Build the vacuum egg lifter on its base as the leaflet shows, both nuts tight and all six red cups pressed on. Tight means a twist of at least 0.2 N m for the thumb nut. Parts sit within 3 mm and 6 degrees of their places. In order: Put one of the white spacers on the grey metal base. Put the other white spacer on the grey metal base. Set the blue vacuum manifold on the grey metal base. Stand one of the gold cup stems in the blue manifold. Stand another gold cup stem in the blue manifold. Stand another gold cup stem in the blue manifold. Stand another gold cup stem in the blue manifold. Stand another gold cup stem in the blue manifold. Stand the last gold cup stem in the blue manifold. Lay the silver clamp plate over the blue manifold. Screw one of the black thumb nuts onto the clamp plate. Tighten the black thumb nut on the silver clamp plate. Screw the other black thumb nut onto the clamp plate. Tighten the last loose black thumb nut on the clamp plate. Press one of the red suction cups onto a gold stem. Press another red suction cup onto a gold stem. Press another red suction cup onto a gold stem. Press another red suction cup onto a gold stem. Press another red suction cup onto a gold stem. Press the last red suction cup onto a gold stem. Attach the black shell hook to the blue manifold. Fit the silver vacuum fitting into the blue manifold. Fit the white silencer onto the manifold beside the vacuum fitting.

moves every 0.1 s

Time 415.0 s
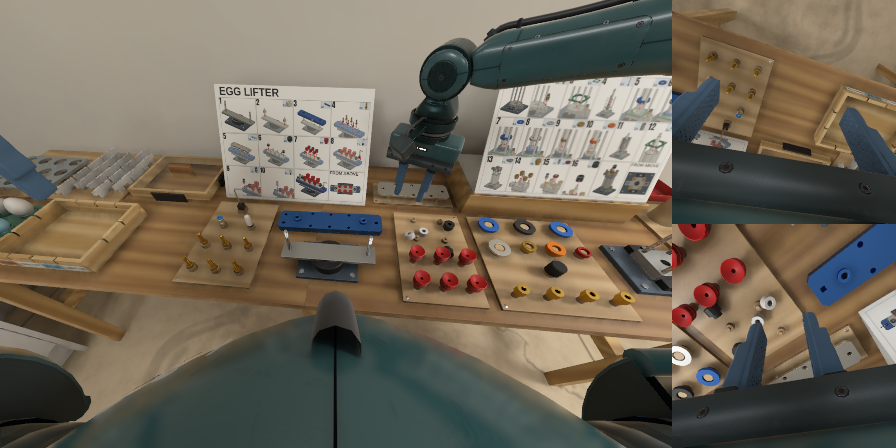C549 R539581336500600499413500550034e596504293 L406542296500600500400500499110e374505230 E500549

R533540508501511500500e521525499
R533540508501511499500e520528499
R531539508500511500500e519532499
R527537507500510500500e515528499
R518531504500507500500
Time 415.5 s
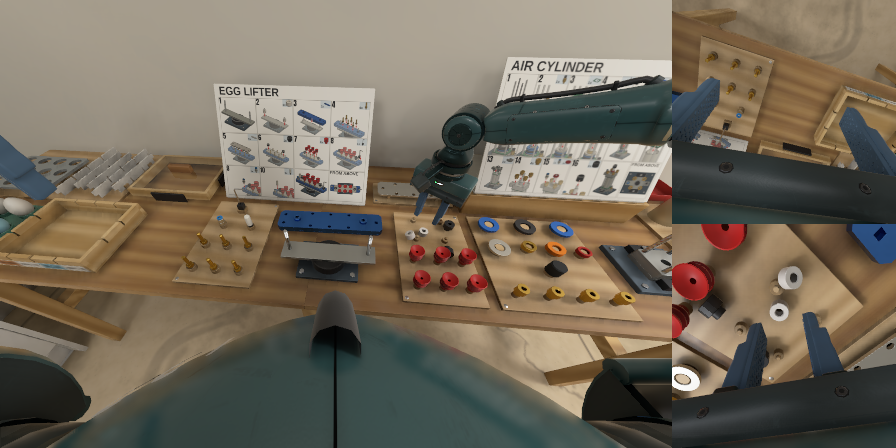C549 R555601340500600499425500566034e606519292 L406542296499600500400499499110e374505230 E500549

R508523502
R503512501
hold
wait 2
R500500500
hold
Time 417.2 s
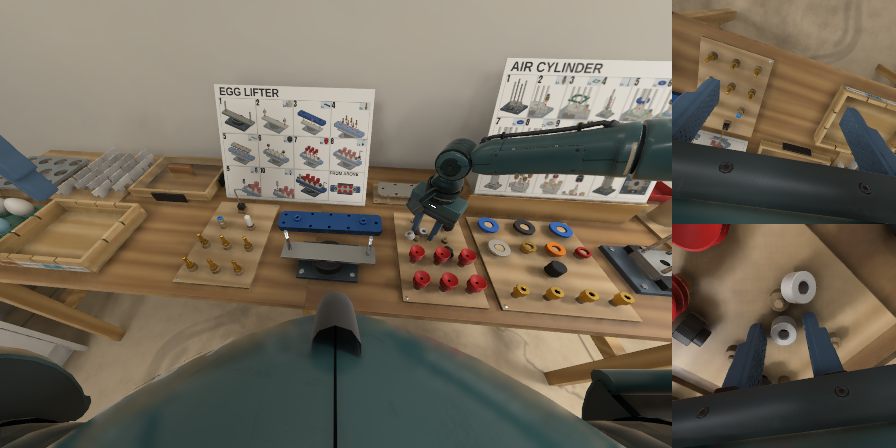C549 R556615340500600500426500568032e606528295 L406542296499600500400499499110e374505230 E500549

hold
hold
hold
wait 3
R500491500
R500480500
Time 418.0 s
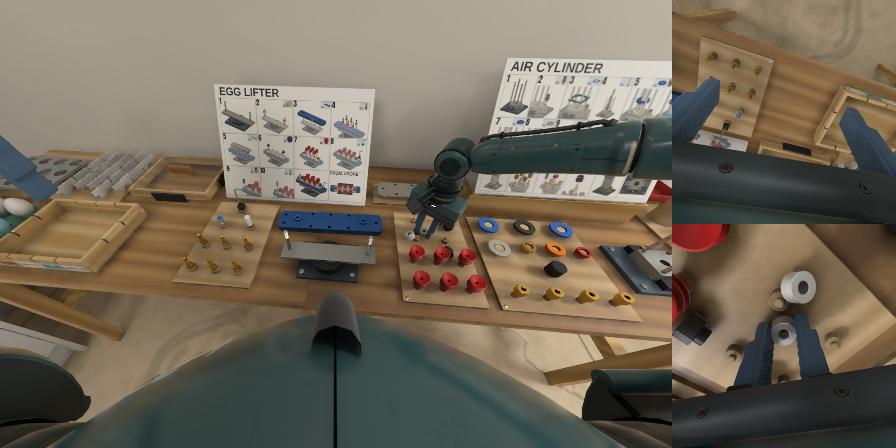C549 R556613340501600500426501567021e607527294 L406542296499600500400499499110e374505230 E500549

R500466500
R500457499
R497451499e503479491
R492453498e498478494
R475467495e488482504
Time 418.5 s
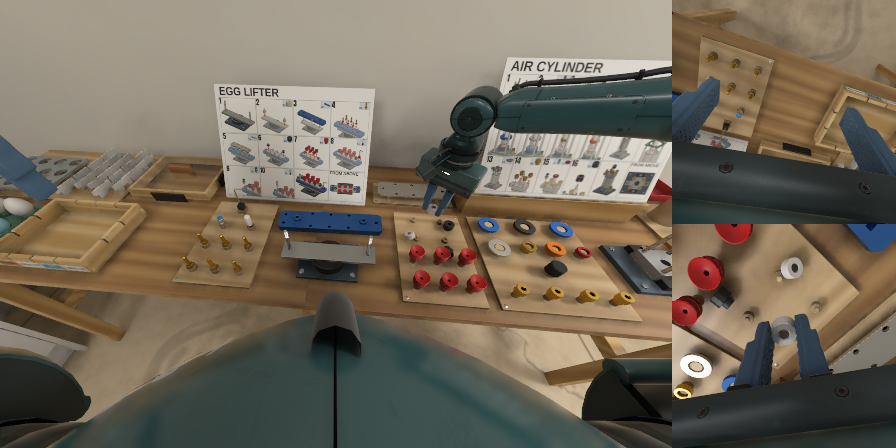C549 R554591340500600500426500567021e608518290 L406542296499600500400499499110e374505230 E500549

R459485491e478488514
R450496490e471492519
R447499489e468493519
R447500489e466494519
R448500489e464495518
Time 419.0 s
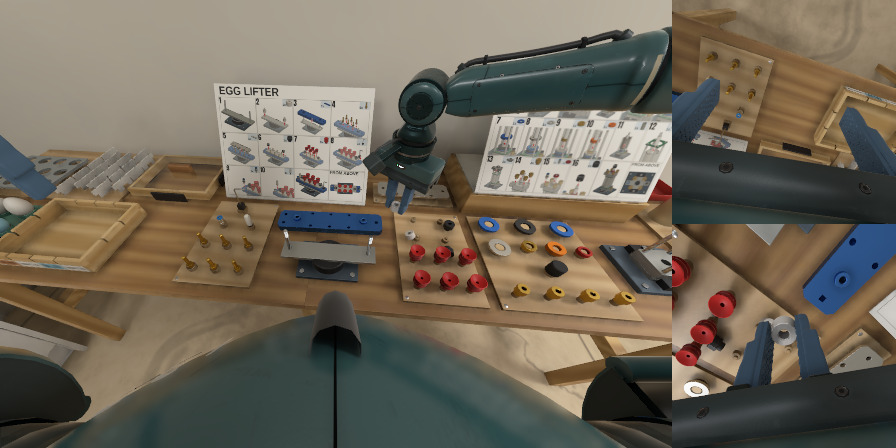C549 R529587334501600500426501567021e593513299 L406542296499600500400499499110e374504230 E500549

R448501489e462497516
R448501489e460498514
R448500489e459498512
R449499489e458499510
R449500489e457501507
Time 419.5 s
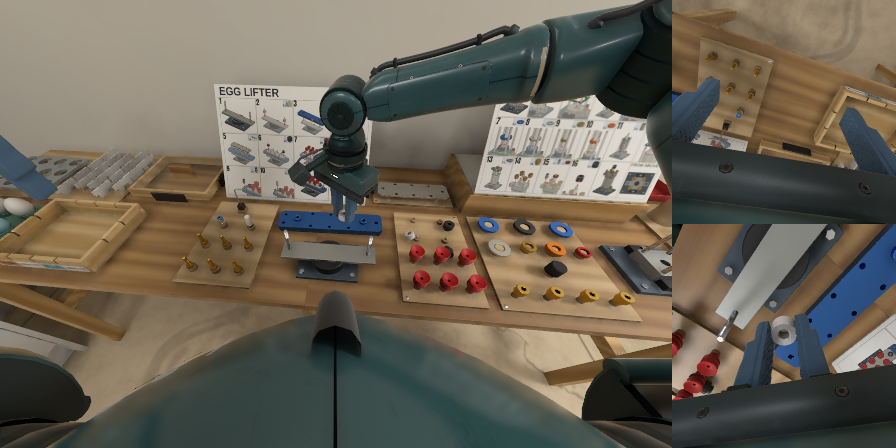C549 R501587328501600499426501568021e570512307 L406542296499600500400499499110e374505230 E500549

R449501489e455502505
R451500489
R454500490
R463501492
R475501495
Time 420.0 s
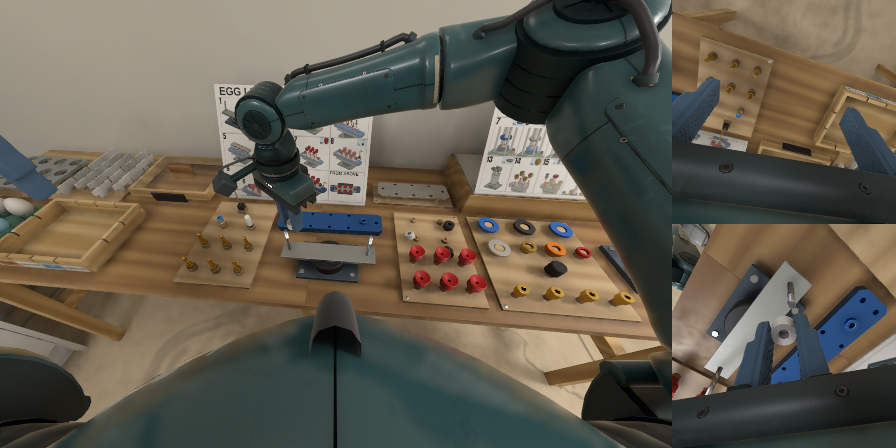C549 R477587322501600499426501568021e548514308 L406542296499600500400499499110e374505230 E500549

R488500498
hold
R500500500
hold
R500501500
R501505501
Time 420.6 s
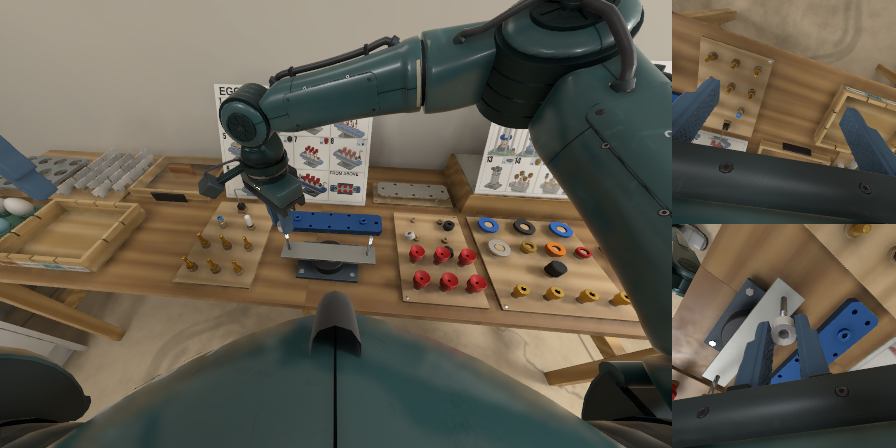C549 R474588322501600500426501568021e545515308 L406542296499600500400499499110e374505230 E500549

R501508501
R501508500
R500507499
R500507500
R500506500
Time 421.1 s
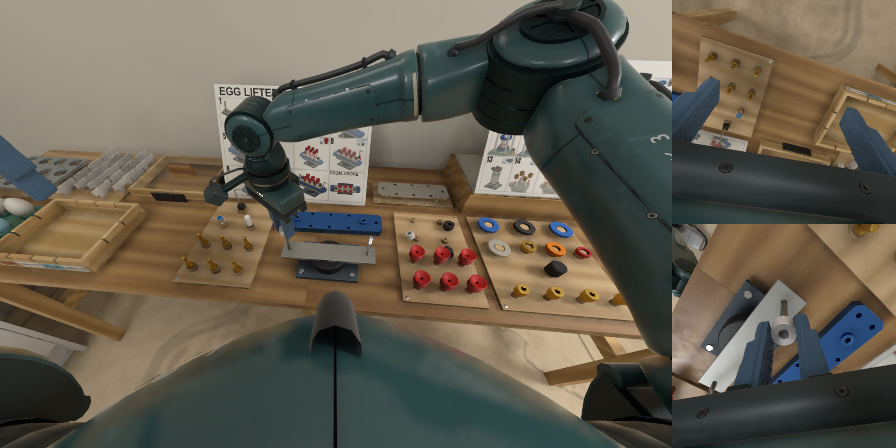C549 R474592322501600500426501567021e545517308 L406542296499600500400499499110e374505230 E500549

hold
R500501500
hold
hold
R500508500
R500517500e498506501
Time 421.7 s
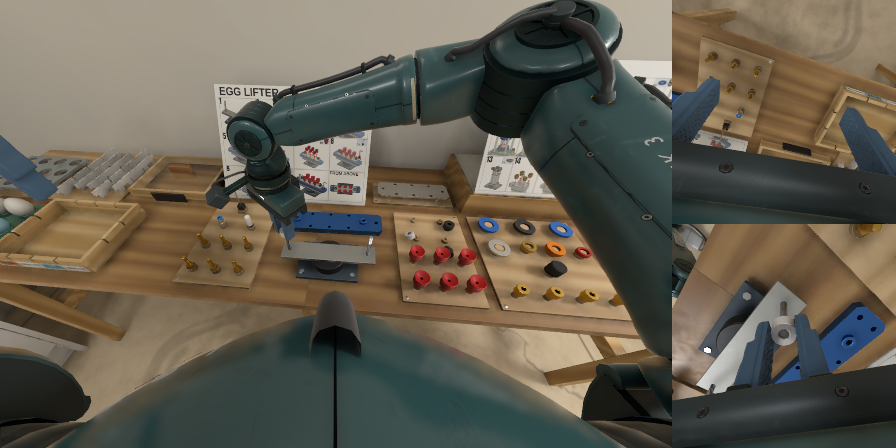C549 R474594322501600500426501567021e545518309 L406542296499600500400499499110e374505230 E500549

R500524500e496508501
R500525500
R500523500
R500519500
R500511500
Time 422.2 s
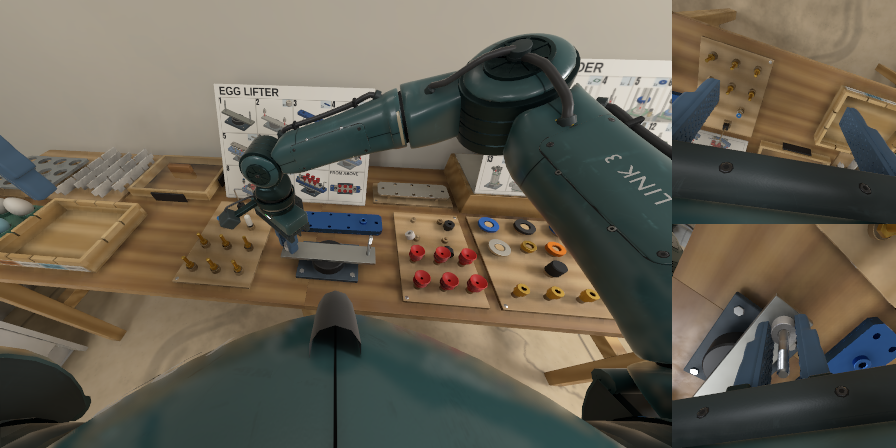C549 R474605322501600500426501568021e543523310 L406542296499600500400499499110e374504230 E500549

hold
hold
R501502500500500500500
hold
R500502500500500500513
hold
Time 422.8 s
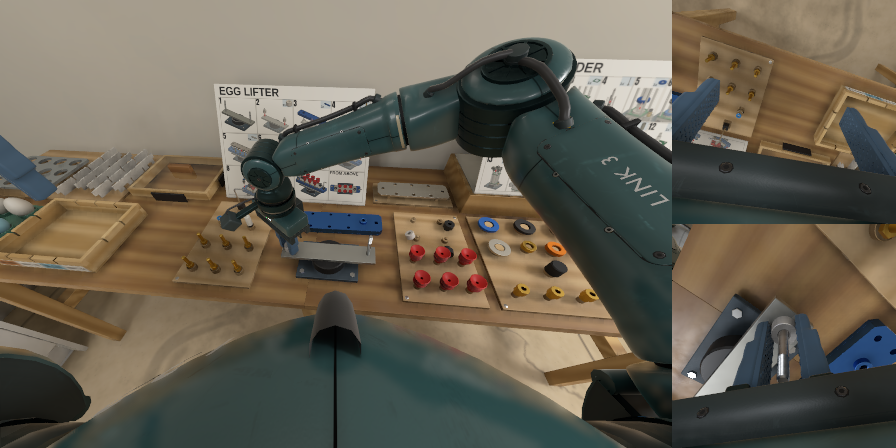C549 R474606322501600500426501568026e543524310 L406542296499600500400499499110e374505230 E500549

R500501500
hold
hold
hold
R500490500
R500478500
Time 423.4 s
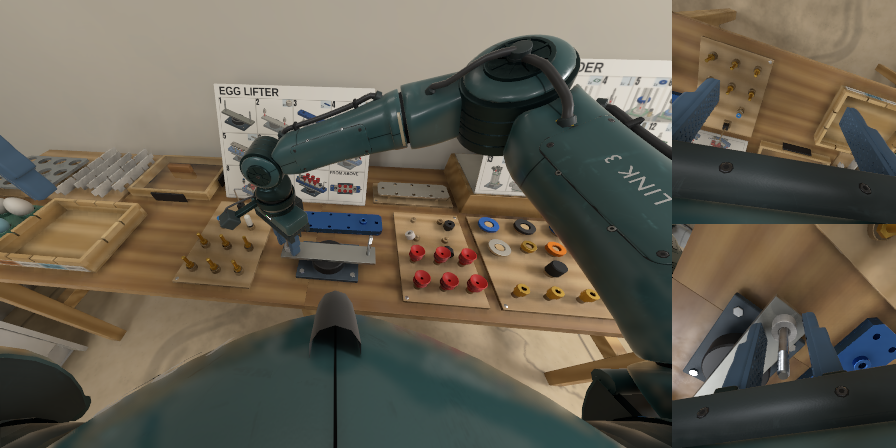C549 R474603322501600500426501568034e543523310 L406542296499600500400499499110e374504230 E500549

R501464500
R503458500500499500497e507476495
R513465502497494499500
R525479503493488497500
R532491505491485496500
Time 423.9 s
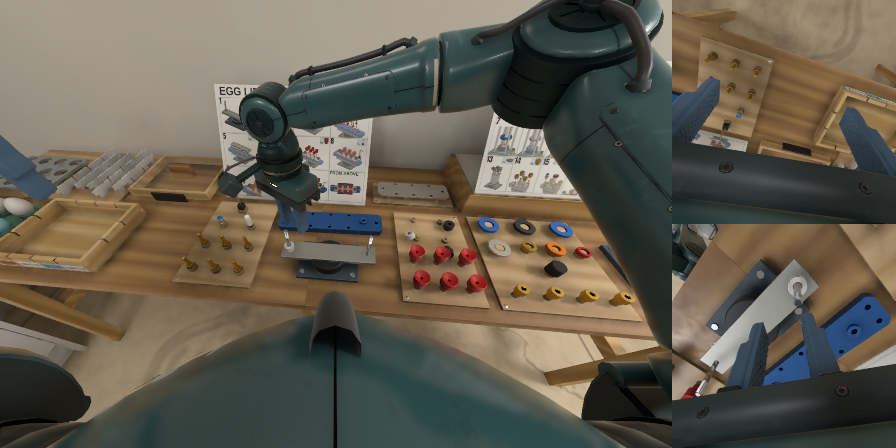C549 R481587323504600494419506558031e549515309 L406542296499600500400499499110e374505230 E500549

R534498505491484496500
R534500504492484496500
R534500504492484496500
R534500505491484496500e518503500
R534500506491484496500e515503500
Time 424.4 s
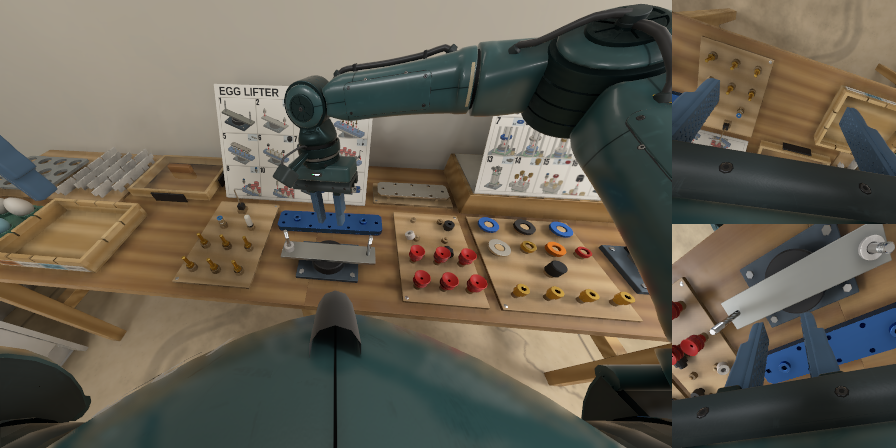C549 R500587326514597481406519529031e560518310 L406542296499600500400499499110e374505230 E500549

R534500506491484496500e514504500
R534500505491485496500e514505500
R535499505492485496500e514503499
R535499506492484496500e512502499
R535499506491483496500
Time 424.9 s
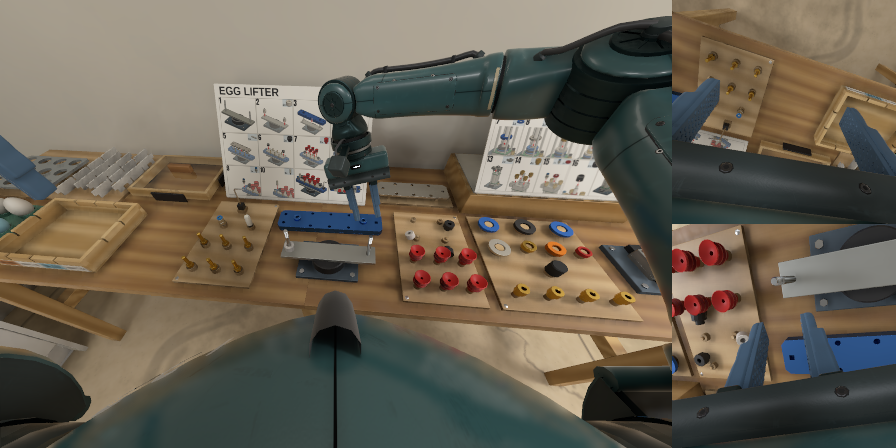C549 R518586329527592472404528497031e568520310 L406542296499600500400499499110e374505230 E500549

R535499506491484496500
R535499506492484497500
R535499506492484497500e509500499
R535500507491484496500e505492497
R534500507491484496500e504491497
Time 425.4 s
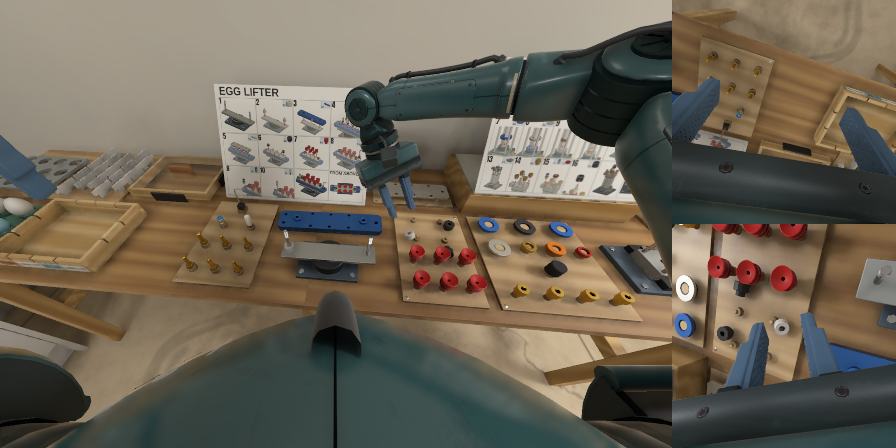C549 R537586332542585468412530464031e573520309 L406542296499600500400499499110e374505230 E500549

R534503507492484496500
R532510506493485496500
R520526504495490498500
R508539502
R502537501
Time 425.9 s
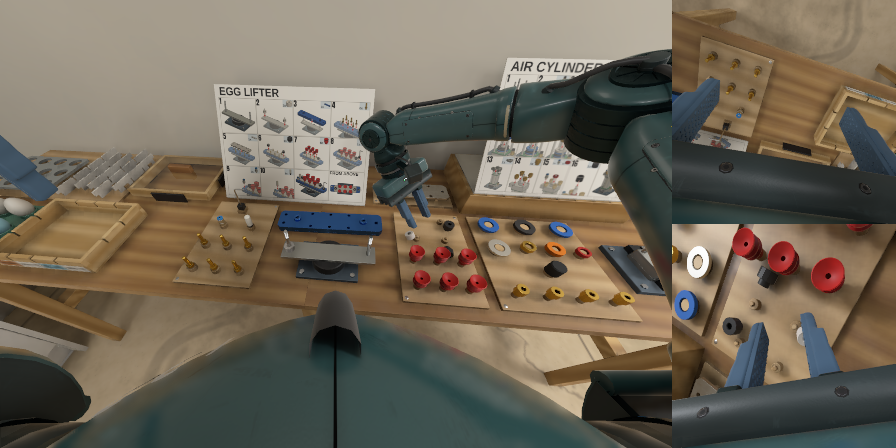C549 R548599334551580468421529447031e576525309 L406542296499600500400499499110e374505230 E500549

R500527500e495512503
R500514500
hold
hold
hold
R499508501501499499500
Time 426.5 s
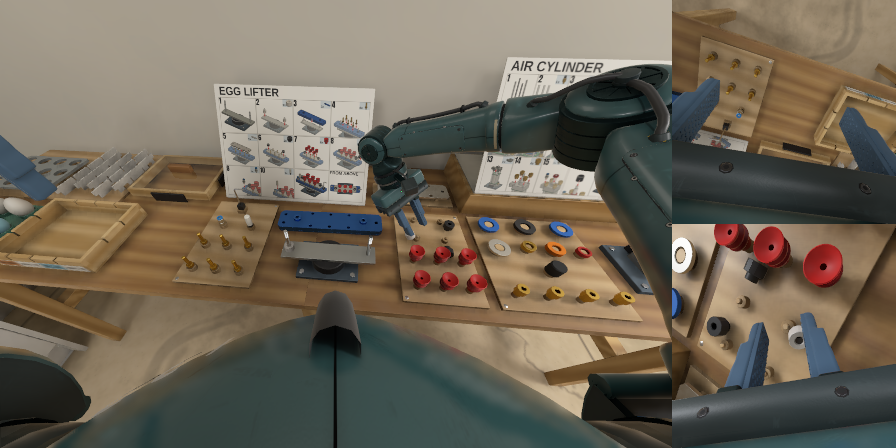C549 R548604335551580468420529447031e575528310 L406542296499600500400499499110e374505230 E500549

R499517501502498499500
R499521500
R500518500
R500511500
hold
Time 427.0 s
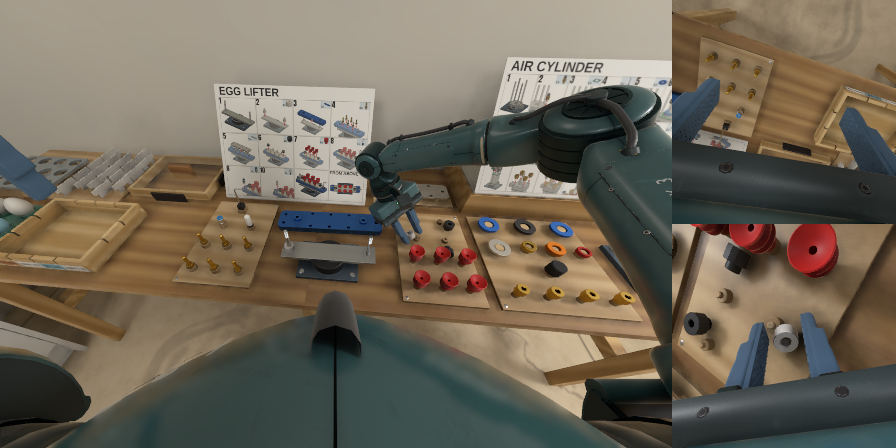C549 R548612335552580471422531446031e573533311 L406542296499600500400499499110e374504230 E500549

hold
R500500501500500500482
hold
hold
R500500499
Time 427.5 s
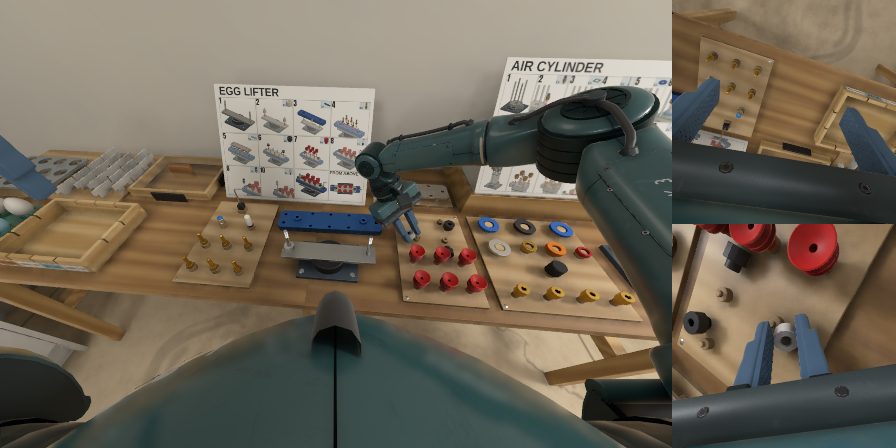C549 R548612335552580471422531446021e573533311 L406542296499600500400499499110e374505230 E500549

hold
hold
R500500500500500500490
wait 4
R500491500
R500479500
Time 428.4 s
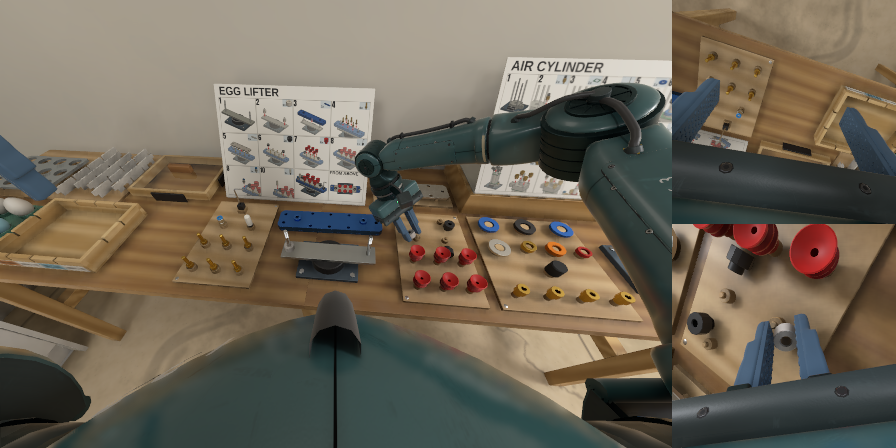C549 R548609335552580471422531446020e573533311 L406542296499600500400499499110e374505230 E500549

R500465500e506478496
R500456499500500501500e507471494
R497451498501500502500
R493453495502501503500
R483470489505502508500
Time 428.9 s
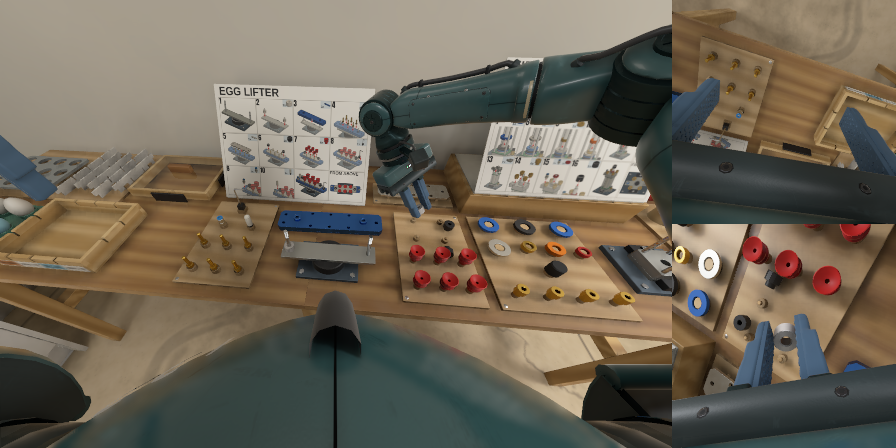C549 R546586333548583473420529447020e578519308 L406542296499600500400499499110e374505230 E500549

R474490484508503513500
R471500481509503516500
R470502481509503516500e516494492
R470502481510503516500
R469501481510503516500
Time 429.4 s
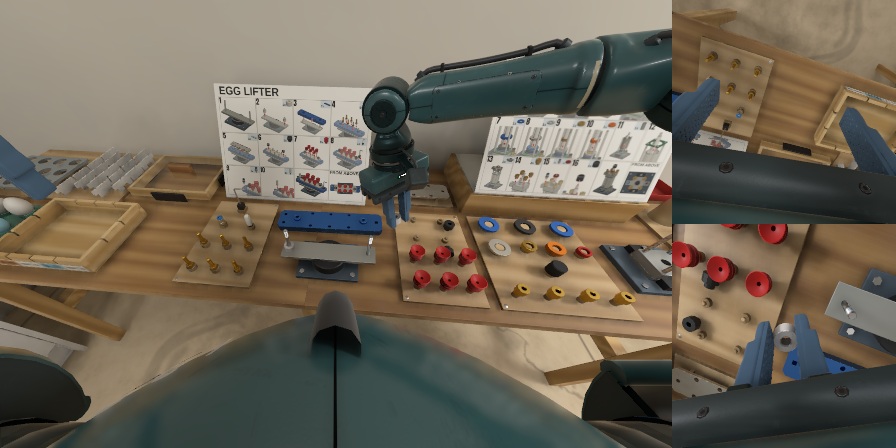C549 R530586323521597487411514456020e586515304 L406542296500600500400500499110e374504230 E500549

R470501482509503516500
R472501484508503515500
R479502488506502511500
R486502491504501508500
R493502496502500504500
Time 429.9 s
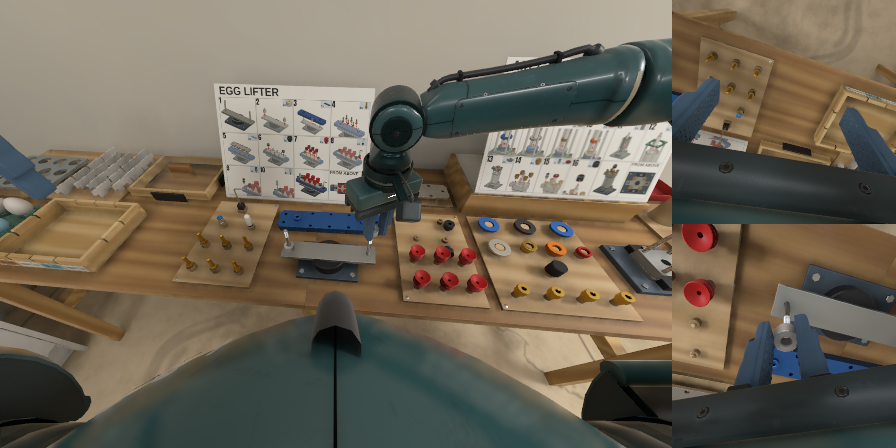C549 R519587316500600499408500460020e590516302 L406542296499600500400499499110e374504230 E500549

hold
R500501500500500500500
hold
hold
R501504500
R501508500499500500500
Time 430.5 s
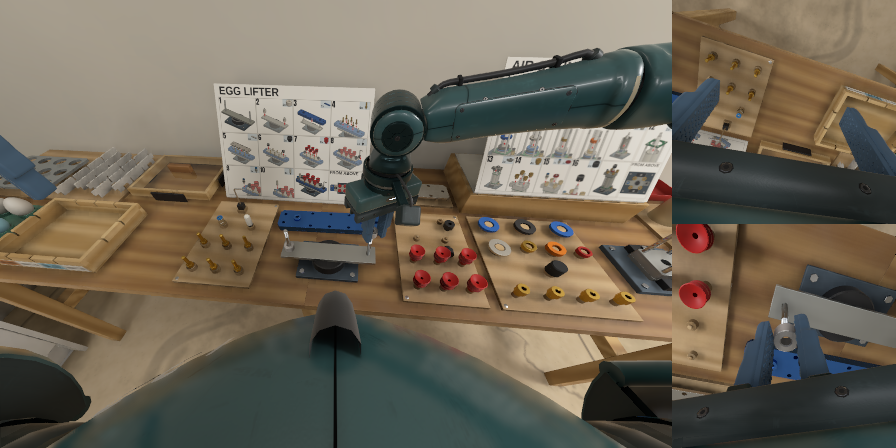C549 R519588316500600499408500460020e591516302 L406542296499600500400499499110e374504230 E500549

R501508501
R500506501
R500506500
R500506499
hold
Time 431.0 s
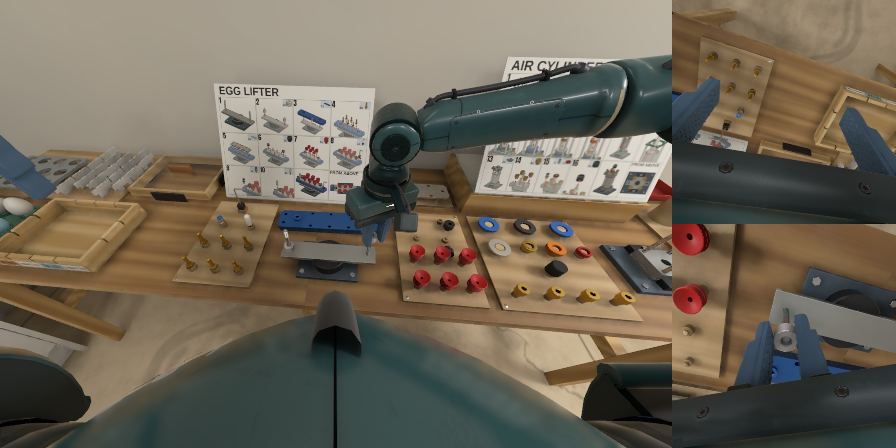C549 R519591316500600498408499460020e590518302 L406542296499600500400499499110e374504230 E500549

hold
hold
R500508500e496501502
R500517500e496504503
R500524500
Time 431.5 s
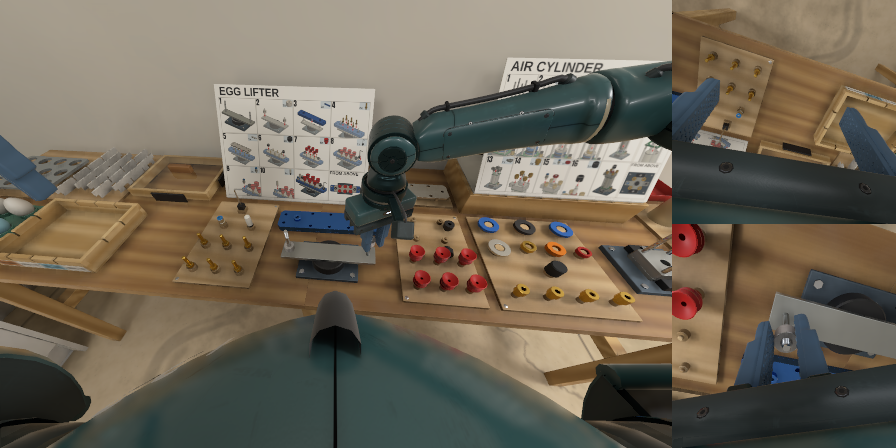C549 R519596316500600498408499460020e590519303 L406542296499600500400499499110e374504230 E500549

R500526500
R500524501
R500519501
R500511500
hold
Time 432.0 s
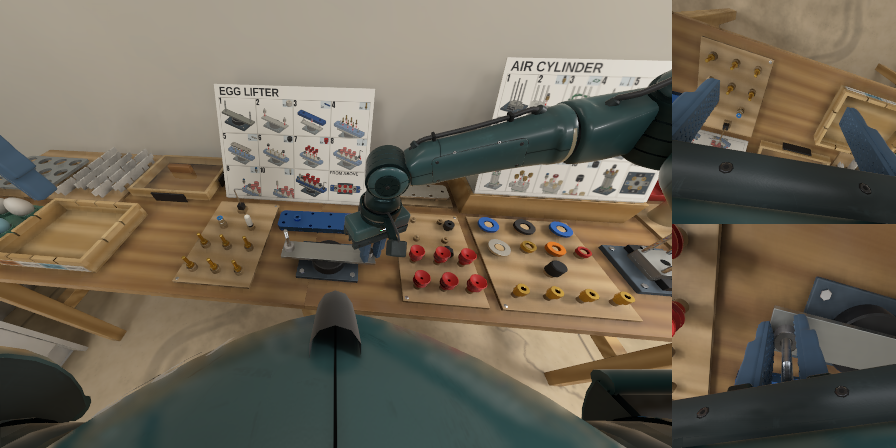C549 R519605316500600498408499460019e588525305 L406542296499600500400499499110e374505230 E500549

hold
R500502500500500500514
hold
hold
R500499500
hold
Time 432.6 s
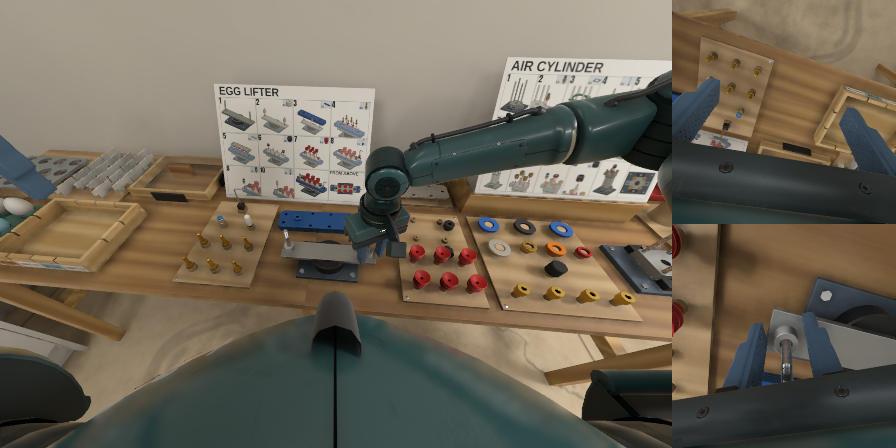C549 R519606316500600498408499460033e588525305 L406542296499600500400499499110e374504230 E500549

hold
hold
R500489500
R500477500
R499463500
R498457502500498500539e502477493
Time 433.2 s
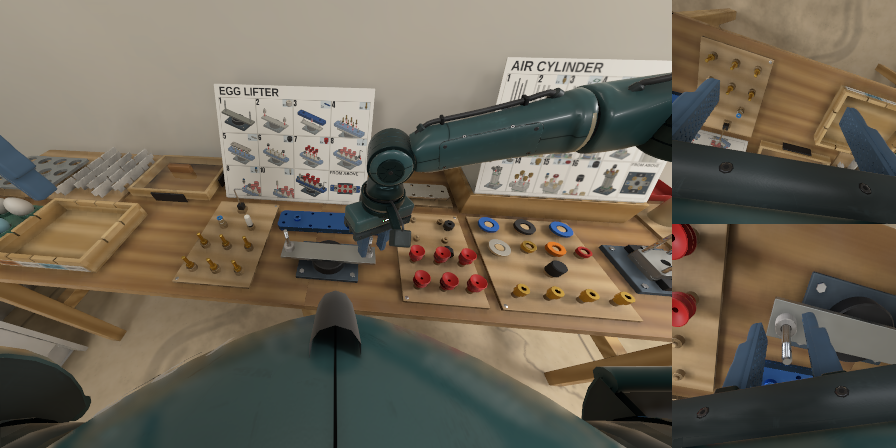C549 R518597316500600498408499460033e590521304 L406542296499600500400499499110e374504230 E500549

R494467509500491500500
R490482516500485500500
R487494520500482500500
R486499521500481500500
R486501520500481500500
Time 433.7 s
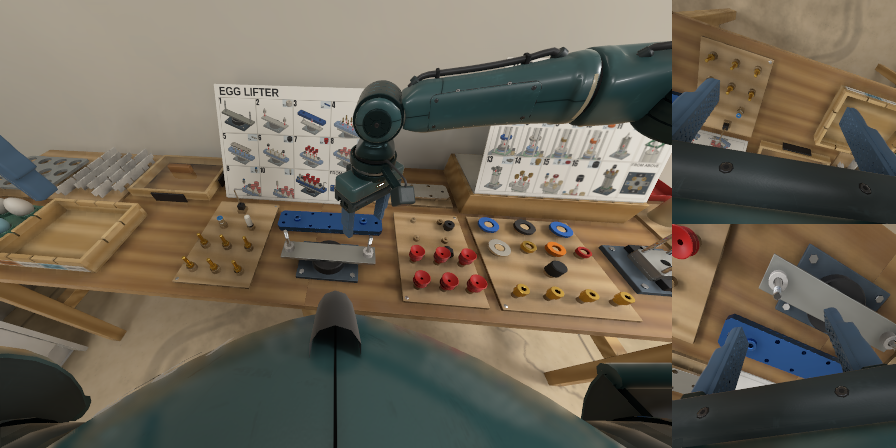C549 R513587324500600498422499438073e585518305 L406542296499600500400499499110e374505230 E500549

R487500520500481500500
R487500520500481500500
R486500520501481500500
R486500520501481500500e483503505
R487500520501481500500e482503505
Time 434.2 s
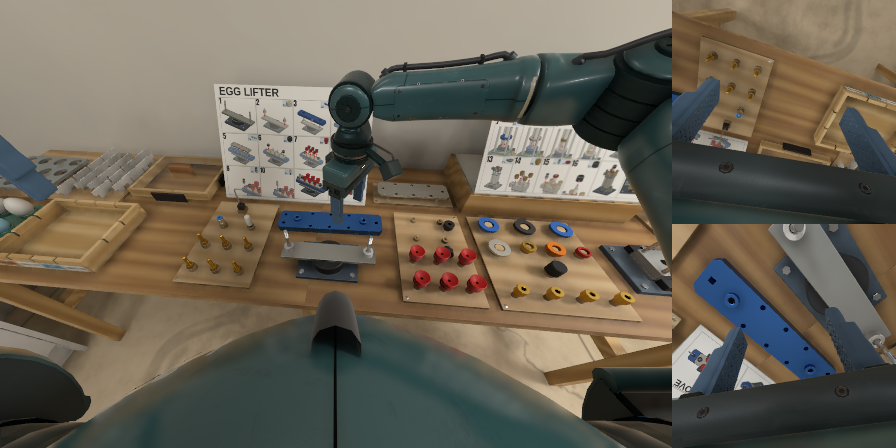C549 R507587334500600499445499416072e575521309 L406542296499600500400499499110e374505230 E500549

R487500520500481500500e483504504
R487500520500481501500
R487500520501481501500
R487502520501482500500
R488513517501484500500
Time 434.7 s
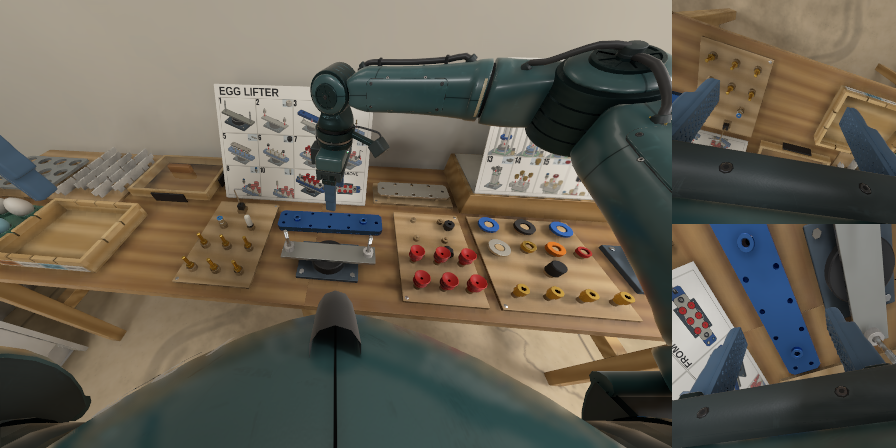C549 R499587346500600499481499402072e565525311 L406542296499600500400499499110e374505230 E500549

R490526514500487500500
R495540508500492500500
R498545503e494520502
R500539500
R500526500
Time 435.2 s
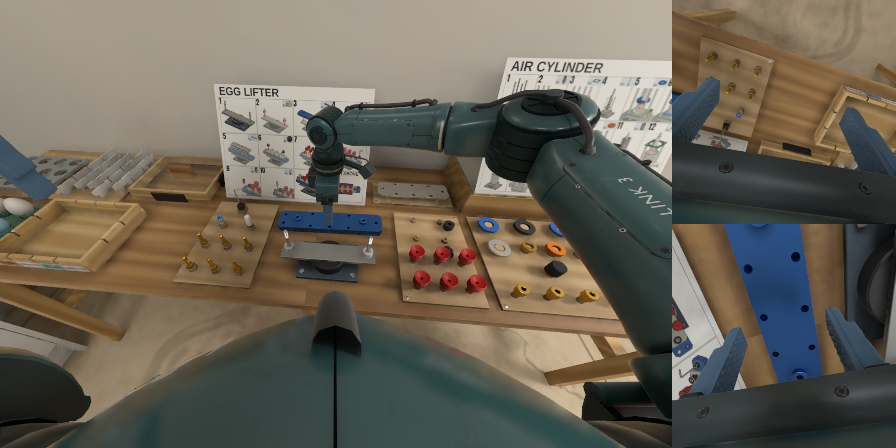C549 R496606349500600499494499400072e559535313 L406542296499600500400499499110e374505230 E500549

R500514500
hold
hold
hold
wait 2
R501500500
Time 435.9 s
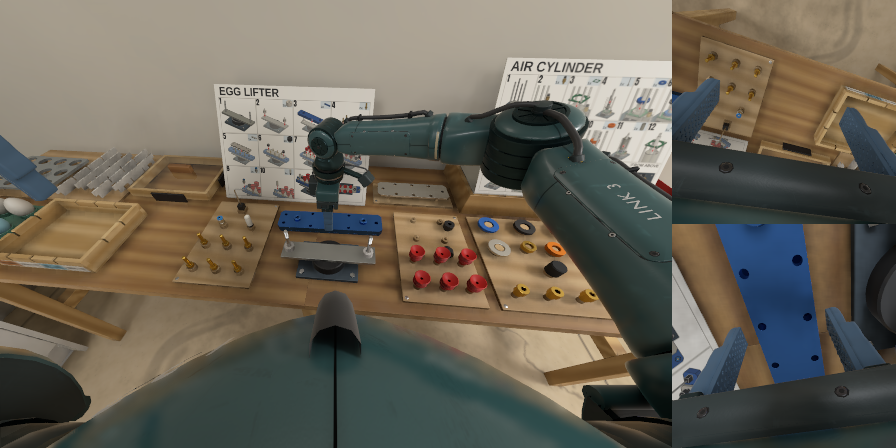C549 R496610349500600499494499400072e559537313 L406542296499600500400499499110e374505230 E500549

hold
hold
hold
R499506499
R499513499501500500500
R500516500
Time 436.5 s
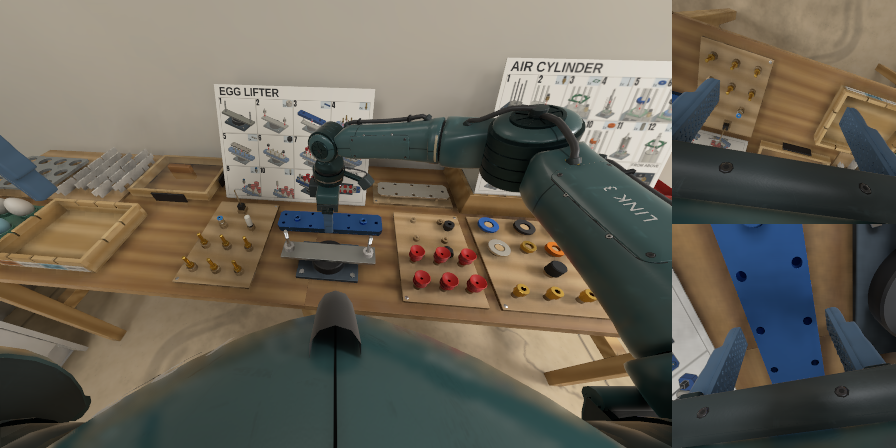C549 R496611349500600499494499400072e559539313 L406542296499600500400499499110e374505230 E500549

R500514500
R500509500
hold
hold
R500500500500500500478
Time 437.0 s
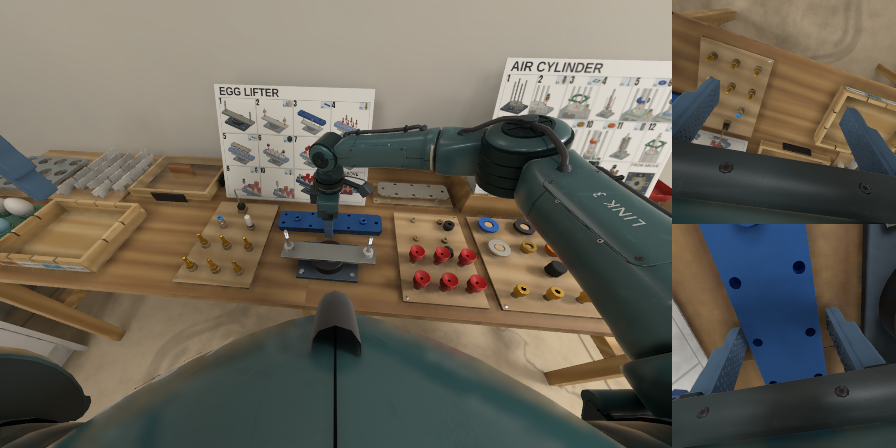C549 R496616349500600500494500400072e558541313 L406542296499600500400499499110e374505230 E500549

hold
hold
hold
hold
hold
R500489500
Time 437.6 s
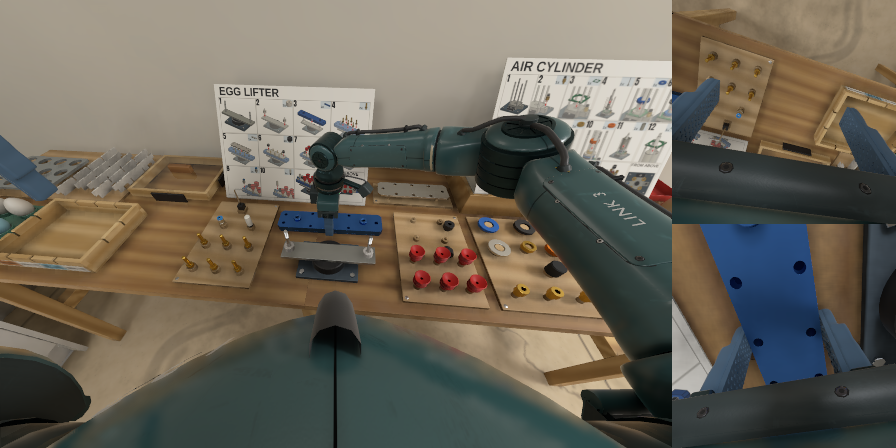C549 R496616349500600500494500400060e558541313 L406542296499600500400499499110e374505230 E500549

R500477500
R499460501e503478500
R500449499e504471499
R499442497e506469497
R500445491e508471496
